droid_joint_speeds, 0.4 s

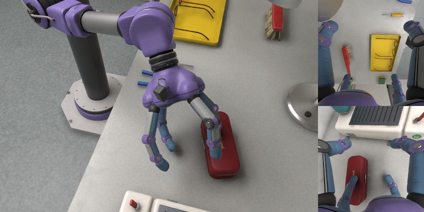R joints 41 9 69 7 -80 -144, 858 -450 88, 63 -40 -67, -69 11 -72, 132, tips 0 -76 179, 75 0 179, 0 76 179, -78 5 179. L joints 91 -23 19 125 142 -147, 736 -40 297, 0 0 -100, -42 -91 0, 195, tips 0 110 179, 110 0 179, 0 -110 179, -110 0 179. Camera 952 -718 622, -33 49 -81, 83 55 0

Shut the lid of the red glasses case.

[-0.16, 0.13, 0.51, 0.33, -0.43, 0.06, 0.32, 0.000, 0.000, 0.000, 0.000, 0.000, 0.000, 0.000, 0.000, 0.000, 0.011, -0.018, 0.000, 0.01, 0.00, -0.02, 0.02, -0.02, 0.02, 0.00, 0.000, 0.000, 0.000, 0.000, 0.000, 0.000, 0.000, 0.000, 0.000, 0.000, 0.000, 0.000]
